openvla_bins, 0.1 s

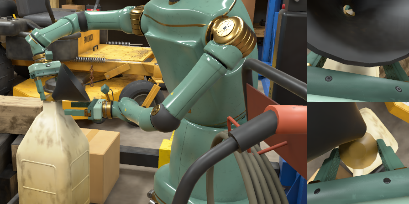R -371 -25 1548, 25 97 -1, -72 17 -67, 65. L -303 23 1557, -100 -2 6, 6 -29 96, 84. Camera 1054, 4 -96 -29

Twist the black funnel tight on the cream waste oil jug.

128 127 128 128 128 128 129 128 128 128 128 128 128 195
